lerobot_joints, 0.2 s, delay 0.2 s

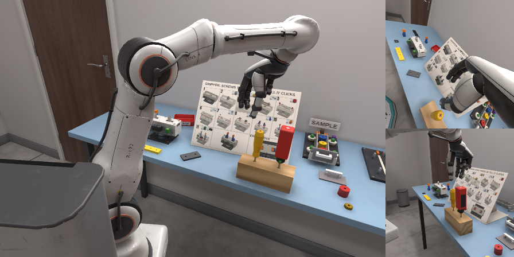R joints 58 12 77 3 103 -103, 445 -363 1072, -5 11 -99, 97 23 -3, 66, tips 21 23 176, 33 110 178, 9 110 178, -14 57 94, -31 56 84. Torso joints 357. Base. Camera -353 -218 1391, 89 6 -46, 8 -100 2
{"j1.pos": 58.2, "j2.pos": 11.7, "j3.pos": 77.2, "j4.pos": 3.3, "j5.pos": 103.4, "j6.pos": -102.8, "grip.pos": 49, "thumb_x.pos": 21.4, "thumb_y.pos": 22.6, "thumb_z.pos": 176.2, "index_x.pos": 33.4, "index_y.pos": 109.9, "index_z.pos": 177.9, "middle_x.pos": 8.8, "middle_y.pos": 110.3, "middle_z.pos": 178.1, "ring_x.pos": -14.0, "ring_y.pos": 56.9, "ring_z.pos": 93.9, "little_x.pos": -30.5, "little_y.pos": 55.6, "little_z.pos": 84.2, "t1.pos": 357.0, "forward.pos": 0.0, "left.pos": 0.0, "turn_left.pos": 0.0}

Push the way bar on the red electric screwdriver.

{"j1.pos": 65.8, "j2.pos": 25.5, "j3.pos": 55.7, "j4.pos": -6.6, "j5.pos": 120.1, "j6.pos": -111.5, "grip.pos": 49, "thumb_x.pos": 21.5, "thumb_y.pos": 22.4, "thumb_z.pos": 176.2, "index_x.pos": 33.4, "index_y.pos": 110.1, "index_z.pos": 177.9, "middle_x.pos": 8.8, "middle_y.pos": 110.3, "middle_z.pos": 177.4, "ring_x.pos": -14.1, "ring_y.pos": 57.0, "ring_z.pos": 93.4, "little_x.pos": -30.2, "little_y.pos": 55.6, "little_z.pos": 84.2, "t1.pos": 356.9, "forward.pos": 0.0, "left.pos": 0.1, "turn_left.pos": 0.0}
